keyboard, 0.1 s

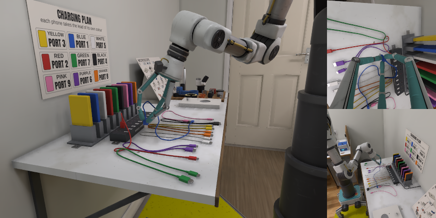R -52 194 636, -43 90 6, -49 -29 83, 10, tips 0 -4 199, 12 9 200, -12 10 201. Base. Camera 286, 0 25 97, 100 2 0

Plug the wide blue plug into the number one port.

> a1 f4 w8 i3 q3 j1 x10
